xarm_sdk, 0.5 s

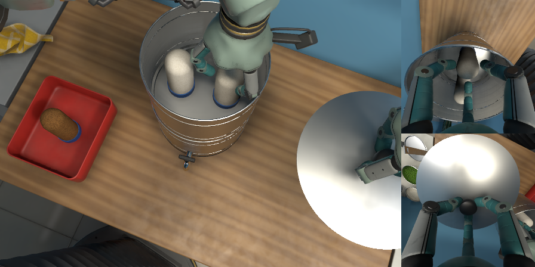R 561 -232 365, 0 0 -100, 0 100 0, 22, tips 0 -20 146, 17 11 146, -14 9 146. L 602 12 267, -1 0 -100, -54 -84 0, 52, tips 0 34 147, 30 -17 146, -30 -17 147. Camera 368 -74 797, 21 13 -97, 54 -84 1
right.set_servo_cartesian([560.6, -231.9, 364.6, 179.9, -0.1, -180.0])
right.set_gripper_position(130)
right.move_thumb(0.0, -19.9, 145.8)
right.move_index(17.2, 11.5, 145.7)
right.move_middle(-13.6, 8.6, 145.8)
left.set_servo_cartesian([602.4, 11.5, 266.6, 179.8, 0.3, -32.3])
left.set_gripper_position(314)
left.move_thumb(0.0, 34.3, 146.9)
left.move_index(29.6, -17.0, 146.3)
left.move_middle(-29.6, -17.0, 146.5)

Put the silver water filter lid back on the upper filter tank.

right.set_servo_cartesian([560.5, -232.1, 365.3, 180.0, -0.1, -180.0])
right.set_gripper_position(44)
right.move_thumb(-2.0, 0.1, 134.8)
right.move_index(-8.8, -3.4, 128.7)
right.move_middle(12.4, -5.3, 128.8)
left.set_servo_cartesian([601.9, 12.2, 260.3, 179.8, 0.3, -28.4])
left.set_gripper_position(286)
left.move_thumb(0.0, 29.3, 146.9)
left.move_index(26.7, -15.0, 146.3)
left.move_middle(-25.6, -15.0, 146.5)
